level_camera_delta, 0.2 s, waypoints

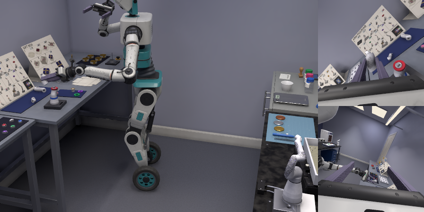R -437 498 2751, -31 7 -95, -93 -21 29, 128. L -715 848 2420, -93 32 18, 34 57 74, 33. Base. Camera 1041, 0 39 92, 100 0 0

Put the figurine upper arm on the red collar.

R501500500500500500500 L520493533515492532468 B501500500
